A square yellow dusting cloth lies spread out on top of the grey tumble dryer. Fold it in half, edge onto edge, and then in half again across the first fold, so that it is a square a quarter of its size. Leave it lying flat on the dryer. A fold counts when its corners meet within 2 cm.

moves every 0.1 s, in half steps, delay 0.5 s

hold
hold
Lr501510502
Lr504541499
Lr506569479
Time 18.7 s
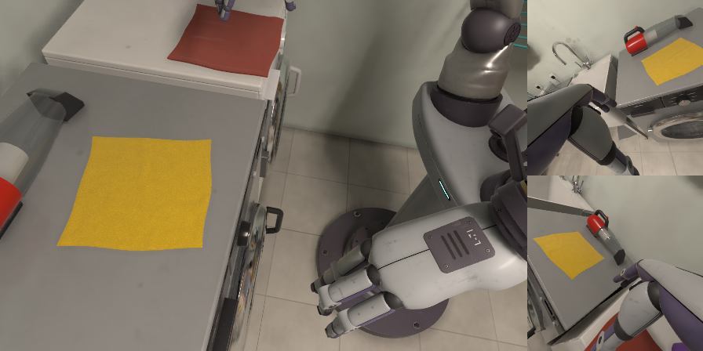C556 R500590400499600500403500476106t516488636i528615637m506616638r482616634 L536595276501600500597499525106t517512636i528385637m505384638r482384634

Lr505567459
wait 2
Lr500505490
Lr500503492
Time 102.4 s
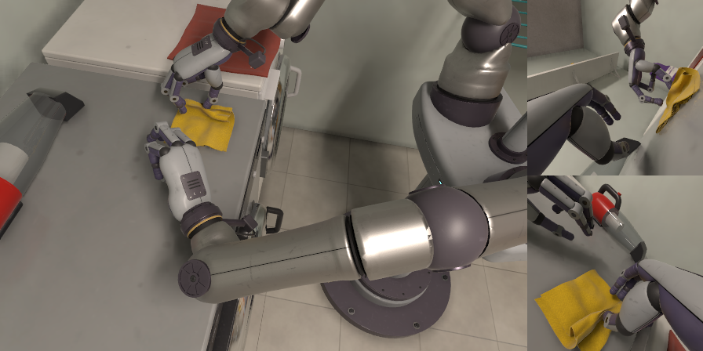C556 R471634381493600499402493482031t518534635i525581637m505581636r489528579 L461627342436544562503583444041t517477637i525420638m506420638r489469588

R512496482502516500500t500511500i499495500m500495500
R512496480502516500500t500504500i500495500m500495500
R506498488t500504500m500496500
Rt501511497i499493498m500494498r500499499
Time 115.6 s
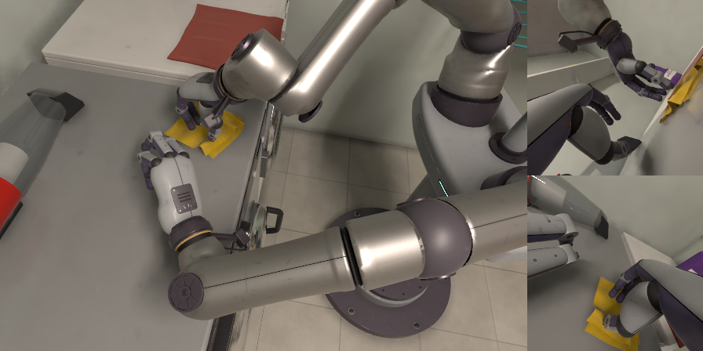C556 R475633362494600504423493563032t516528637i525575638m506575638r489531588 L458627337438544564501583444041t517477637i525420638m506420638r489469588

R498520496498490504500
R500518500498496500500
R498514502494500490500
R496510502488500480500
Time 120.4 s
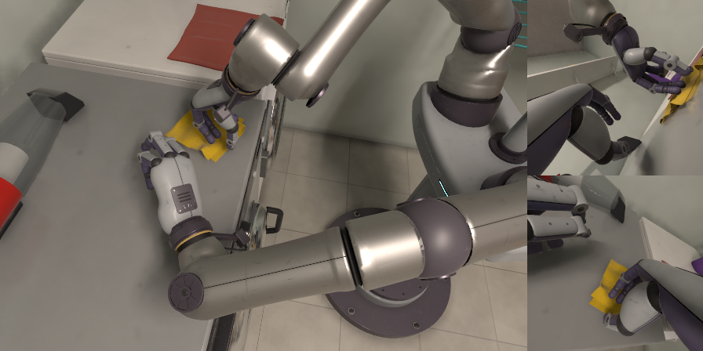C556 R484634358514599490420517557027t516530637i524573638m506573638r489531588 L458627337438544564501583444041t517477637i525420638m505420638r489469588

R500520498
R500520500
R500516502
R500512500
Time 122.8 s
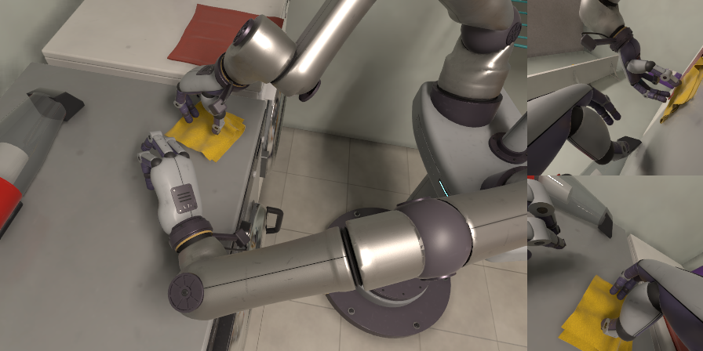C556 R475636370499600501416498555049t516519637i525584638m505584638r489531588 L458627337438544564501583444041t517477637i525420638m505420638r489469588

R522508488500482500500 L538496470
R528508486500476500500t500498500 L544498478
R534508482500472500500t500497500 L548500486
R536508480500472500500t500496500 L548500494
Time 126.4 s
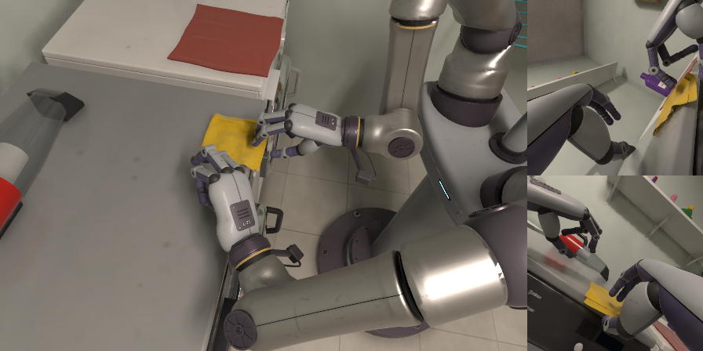C556 R508640357429570512431428512036t516525637i525578638m505577638r489530588 L480627330438544564501583444041t517477637i525420638m506420638r489469588

hold
R492500502t500497500i500503500m500503500
R482500504
R476500506
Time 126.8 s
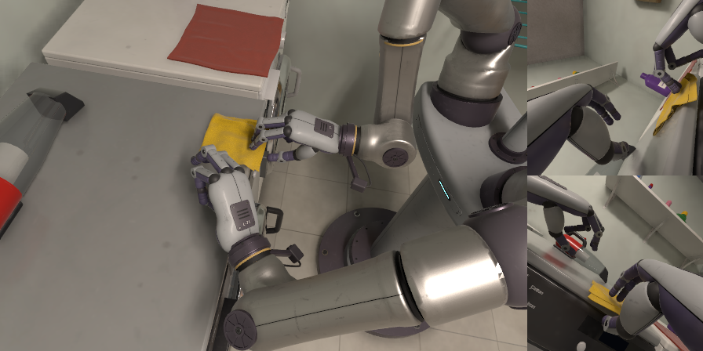C556 R507642358428568513433427512036t516525637i525578638m506577638r489530588 L480627330438544564501583444041t517477637i525420638m506420638r489469588

R474500504m500501500
R476498504
R482494504
R488488502
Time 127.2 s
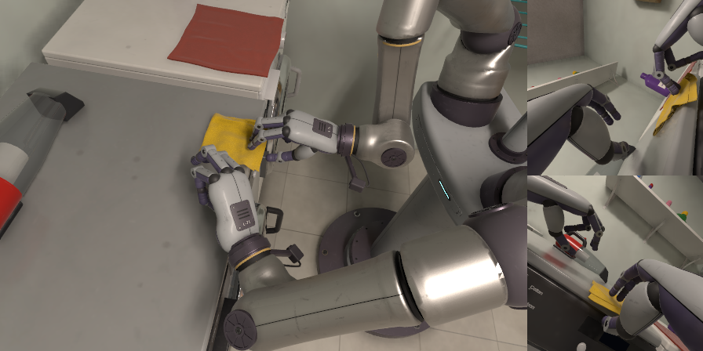C556 R506642358428568513433427512039t516524637i525579638m506579638r489530588 L480627330438544564501583444041t517477637i525420638m505420638r489469588

R494482500
R498480500
R500480500
R500484500
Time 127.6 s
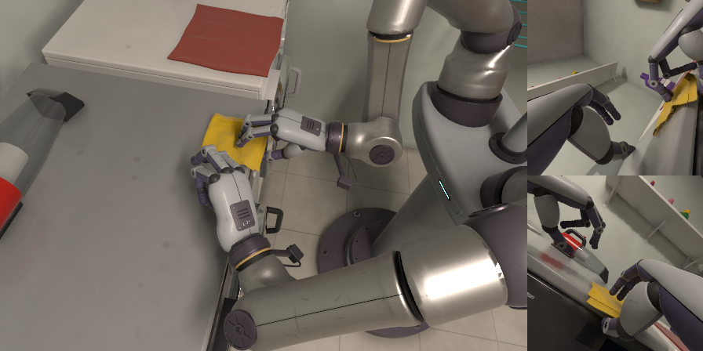C556 R500642359428568513433427512042t516523637i525581638m506581638r489530588 L480627330438544564501583444041t517477637i525420638m505420638r489469588

R498488500
R498494500
hold
Rt501502500
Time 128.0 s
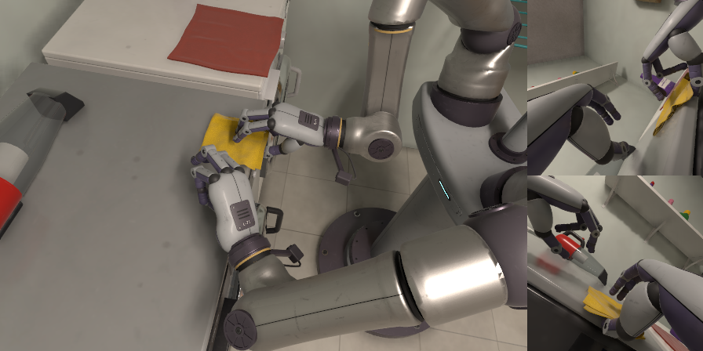C556 R499638359428568513433427512043t516521637i525581638m505581638r489530588 L480627330438544564501583444041t517477637i525420638m506420638r489469588

hold
Rt500503500i500496500m500497500
Rt500505500i499494500m500495500
Ri499494500m500495500
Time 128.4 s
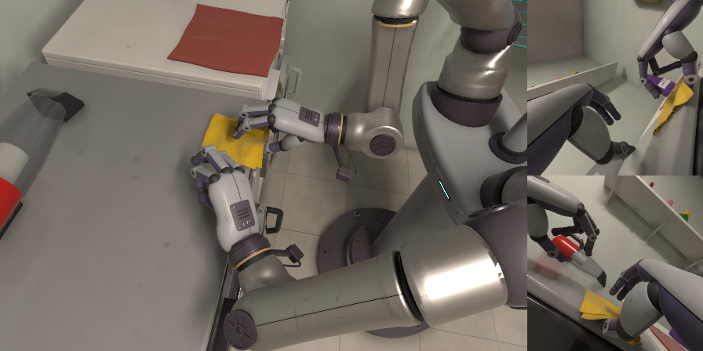C556 R499636359428568513433427512043t516521637i525581638m505581638r489530588 L480627330438544564501583444041t517477637i525420638m505420638r489469588

Rt500505500i499493500m500495500
Rt500499500i499493500m500495500
Rt500499500i499493500m500495500
Ri499493500m500495500
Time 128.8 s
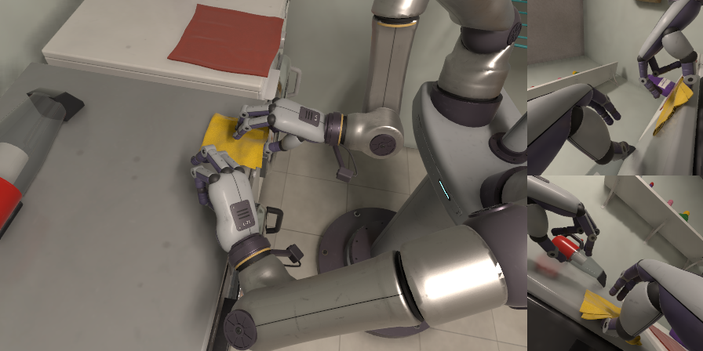C556 R499636359428568513433427512038t516523637i525577638m506578638r489530588 L480627330438544564501583444041t517477637i525420638m506420638r489469588

Ri499493500m500495500
Ri499493499m500495500
Ri499493499m500495500
Ri499494500m500495500
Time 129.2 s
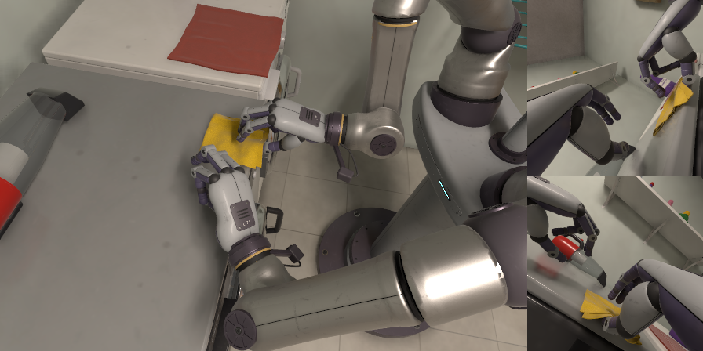C556 R499636359428568513433427512029t516524637i524568638m505571638r489530588 L480627330438544564501583444041t517477637i525420638m506420638r489469588

Ri500495500m500495500
Ri500495499m500495500
Rm500495500
Rm500495500
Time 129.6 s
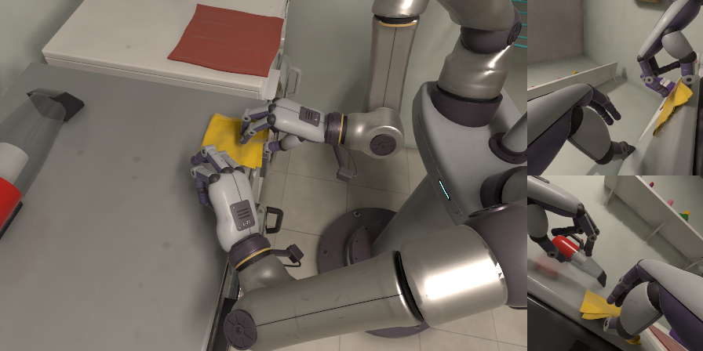C556 R499636359428568513433427512022t516524637i523559638m505565638r489530588 L480627330438544564501583444041t517477637i525420638m506420638r489469588

Rm500495500
Rt500504500i500501501m500497500
Rt501514498i500497499m500496498r500500498
Rt502525494i499491496m500492495r500499495
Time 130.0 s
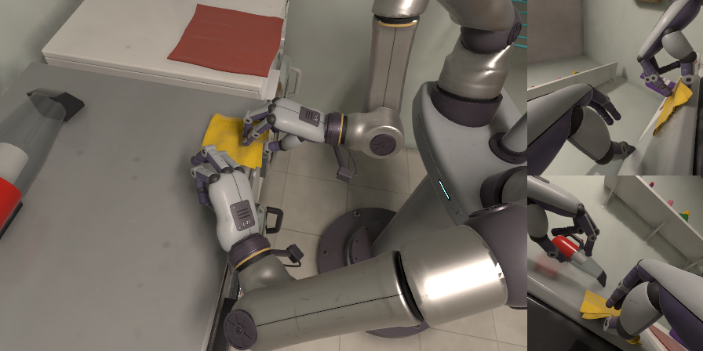C556 R499636359428568513433427512015t516524637i523553637m506558638r489530588 L480627330438544564501583444041t517477637i525420638m506420638r489469588

Rt501519496i499493497m500494497
Rt501511498i500499500m500499500r500499495
Rt501509499i500502501m500502502
Rr500500499
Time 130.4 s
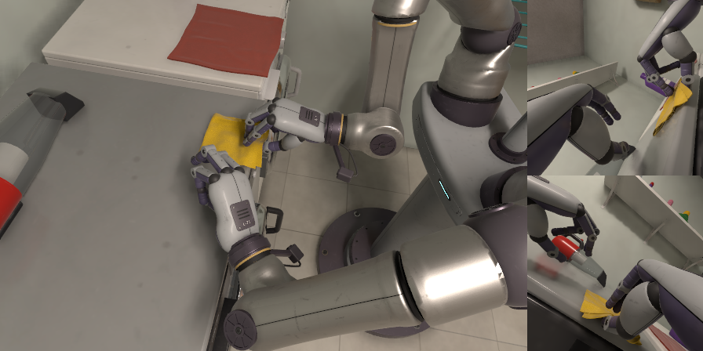C556 R499636359428568513433427512011t516526637i522553637m505553637r489530588 L480627330438544564501583444041t517477637i525420638m505420638r489469588

Rt501511498m500500501r500500501
Rt501512498m500499500
hold
hold
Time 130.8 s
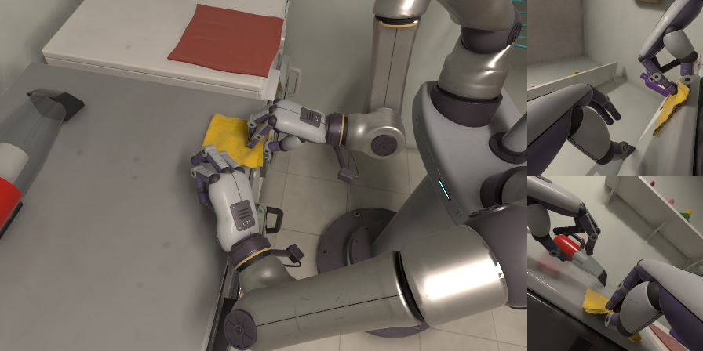C556 R500637359428569513432427512004t516529637i522548636m506549636r489529582 L480627330438544564501583444041t517477637i525420638m506420638r489469588

R496492502
R498486502
R498480502
R498478500t501509497i500498499
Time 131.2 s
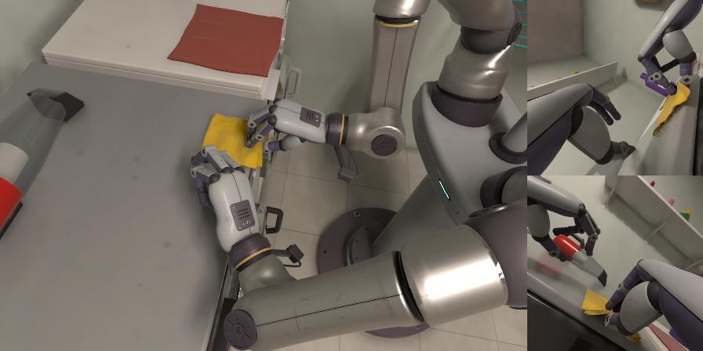C556 R500637358429569513432427512004t516529638i522549636m506549636r489529582 L480627330438544564501583444041t517477637i525420638m506420638r489469588

R494472502t501510497m500498499
R492472502t501511497i500496498r500500499
R496480502t501511497m500497498
Rt501512497i500495498m500496498r500500498
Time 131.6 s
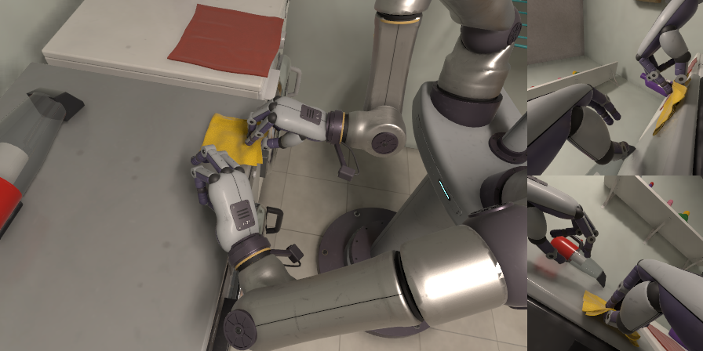C556 R500634359428568513433427512000t517533637i522550637m505550637r489529582 L480627330438544565501583444041t517477637i525420638m505420638r489469588

Rt501513497i500494498
Rt501514496m500496498
Rt501515495i499493497m500495497r500500499
Rt501516495i499492497r500499498
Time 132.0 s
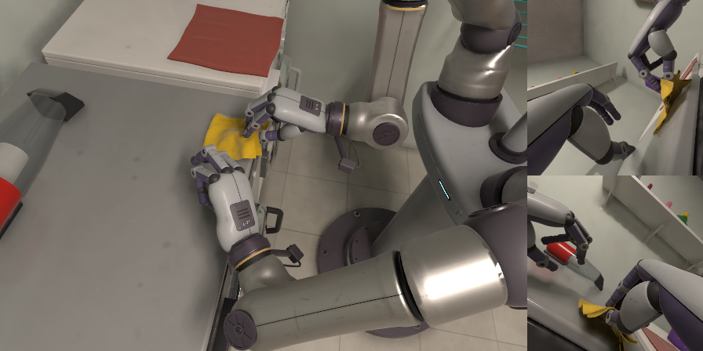C556 R498629359428568513433427512000t517535637i522551637m506550637r489529582 L480627330438544564501583444041t517477637i525420638m505420638r489469588

Rt501517495m500494497
Rt501518494i499491496m500494496
Rt502520493r500500499
R500502498t502521493i499491496m500493496r500500499
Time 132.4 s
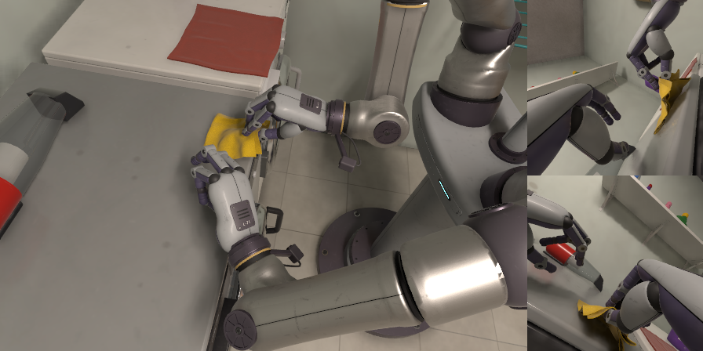C556 R499629359428568513433427512000t517535637i522551637m506549637r489529580 L480627330438544564501583444041t517477637i525420638m505420638r489469588

R504512498t502521493i499490496m500493496r500500498
R508520498t502522492i499489495
R506526500t502523492m500492495
R506528498
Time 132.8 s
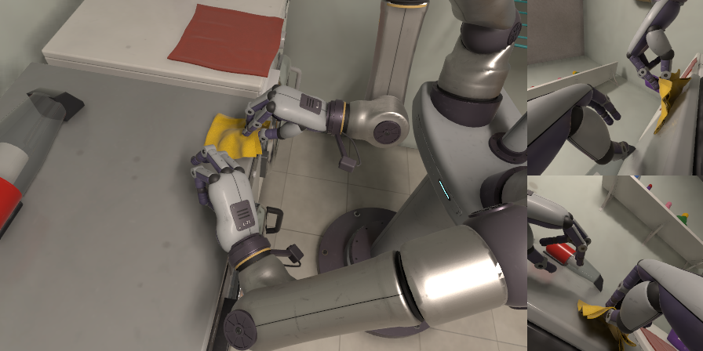C556 R499629359428568513433427512000t517535637i522551637m506549636r489528578 L480627330438544564501583444041t517477637i525420638m505420638r489469588

R514532496t501518495i500495498m500498498r500500503
R520530496t500511498i500504500m500507500r500501508
R512522498t499500500i501514501m500518501r500502510
R500512500t499504500i501509500m500511501r500502508
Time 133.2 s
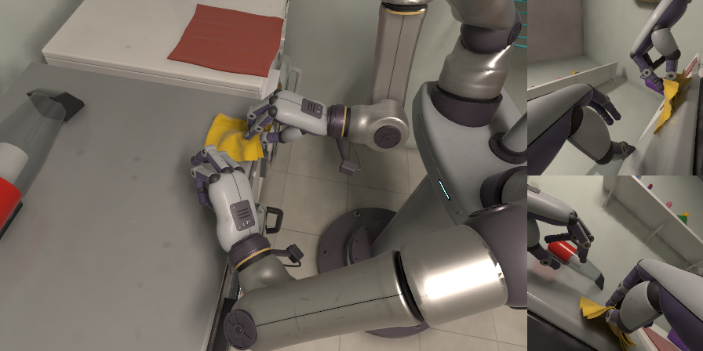C556 R500633359428568513433427512000t517535637i522552637m505549636r489528577 L480627330438544564501583444041t517477637i525420638m505420638r489469588

R496510502t499496500i501512499m500512501
R496512502t500498500i500504500m500504501
R496514500t500491500i501507500m500507500
R498512500t500494500i500502500m500502500
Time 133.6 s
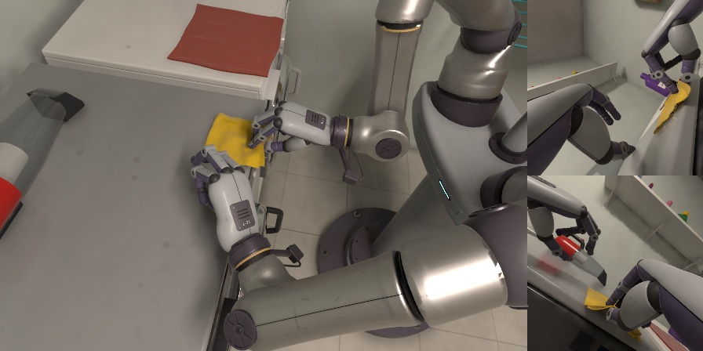C556 R503639358428568513433427512002t517539636i523558638m506558637r489529584 L480627330438544564501583444041t517477637i525420638m505420638r489469588

R500508500t500490500i501507500m500507500
R502504500t500494500
Rt500497500
hold
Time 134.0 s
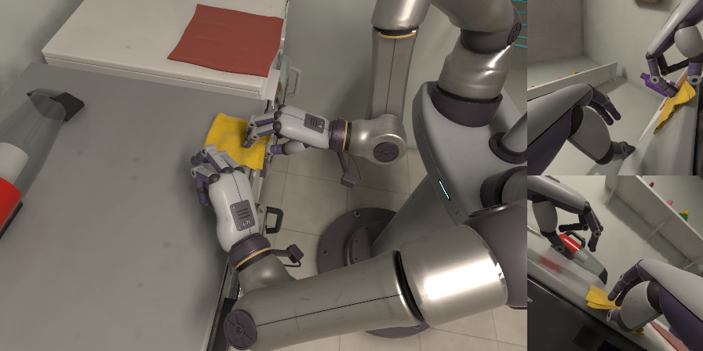C556 R502641358428568513433427512015t516537636i524568638m505568638r489531588 L480627330438544564501583444041t517477637i525420638m506420638r489469588

hold
hold
R498500500
R496500500
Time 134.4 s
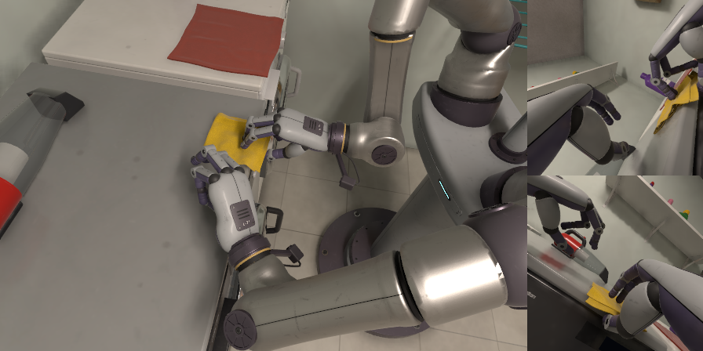C556 R502642358428568513433427512032t516527637i525575638m505575638r489531588 L480627330438544564501583444041t517477637i525420638m505420638r489469588

R496492500
R498484500
R500478500
R500476500
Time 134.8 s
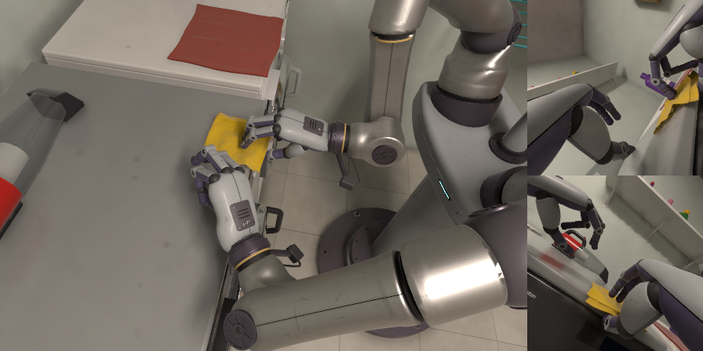C556 R502642358428568513433427512032t516527637i525576638m506575638r489531588 L480627330438544564501583444041t517477637i525420638m506420638r489469588

R500476502
R498476502
R496480500
R496486500
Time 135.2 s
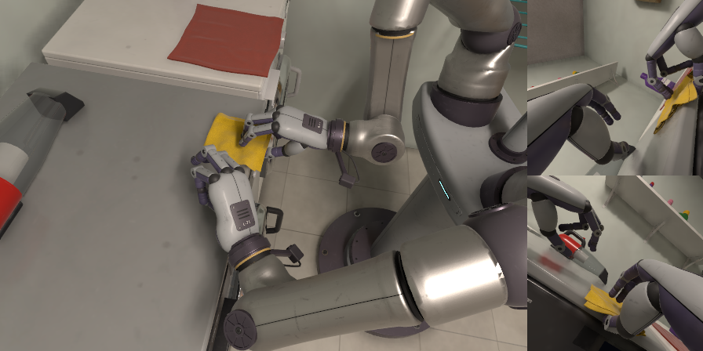C556 R501639358428568513433427512032t516527637i525576638m505575638r489531588 L480627330438544564501583444041t517477637i525420638m506420638r489469588

R496490500
hold
R500500500
hold
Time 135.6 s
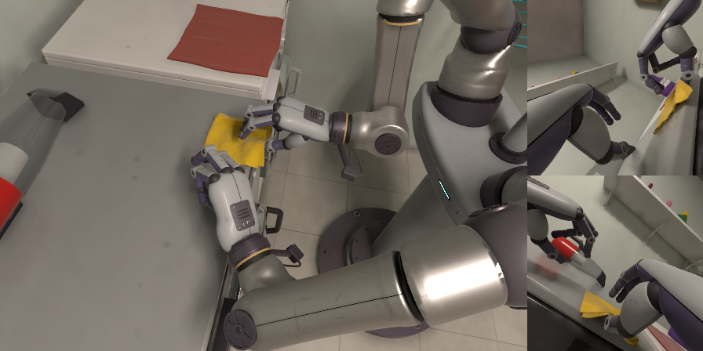C556 R501635359428568513433427512032t516527637i525576638m506575638r489531588 L480627330438544564501583444041t517477637i525420638m505420638r489469588

R500502500
R500512500
R500522500
R500530500
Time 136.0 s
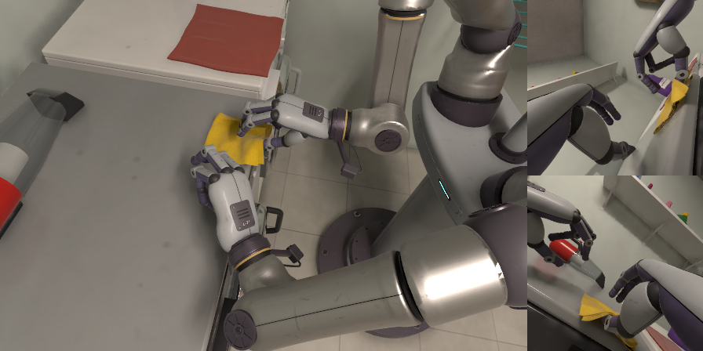C556 R500633359428568513433427512032t516527637i525576638m505575638r489531588 L480627330438544564501583444041t517477637i525420638m505420638r489469588

R500532500
R500528500
R500524500
R502518500
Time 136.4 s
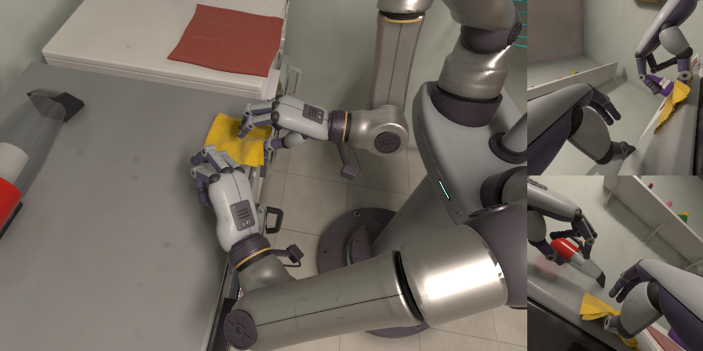C556 R501636359428568513433427512032t516527637i525576638m505575638r489531588 L480627330438544564501583444041t517477637i525420638m506420638r489469588

R506510500
R506502498
R506496498
R504488500
